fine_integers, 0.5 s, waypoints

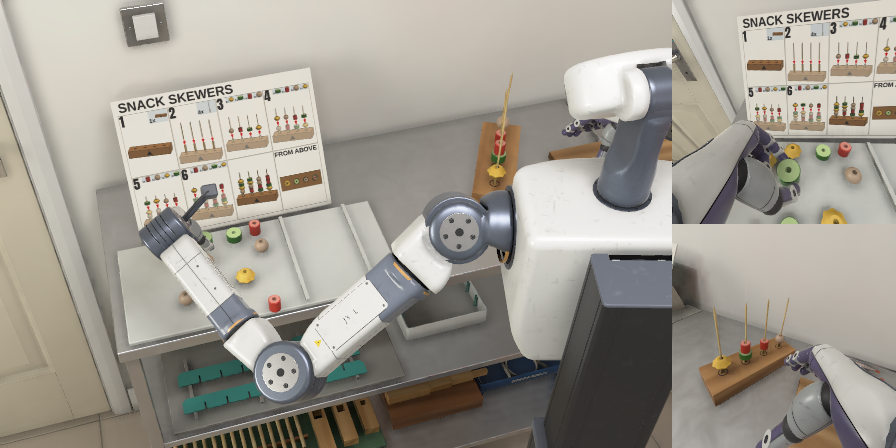R 536 -93 153, -3 48 -88, 94 32 14, 96, tips 15 -12 123, 21 106 124, 4 106 125, -13 107 122, -28 104 102. L 309 675 111, 32 -39 -87, -77 -63 0, 17, tips 15 -24 124, 15 -68 125, 6 -45 64, -10 -42 58, -22 -41 52. Base. Camera -840 372 1261, 72 3 -69, 2 -100 -1
53551,-9323,15295,-15726,-22851,-5578,9600,1496,-1197,12308,2111,10566,12424,396,10619,12530,-1254,10669,12162,-2814,10436,10223,30894,67491,11070,25642,-12144,6880,1699,1510,-2445,12437,1528,-6820,12524,636,-4469,6439,-1004,-4158,5798,-2171,-4121,5246,0,0,0

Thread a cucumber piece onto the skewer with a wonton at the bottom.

53551,-9316,15307,-15723,-22849,-5587,9600,1493,-1192,12310,2112,10562,12425,393,10616,12531,-1256,10666,12164,-2815,10434,10224,37555,59518,12815,25068,-12917,6842,175,1557,-3321,12263,1580,-6109,12387,637,-4478,6441,-1011,-4174,5778,-2130,-4082,5312,-10,-16,-2
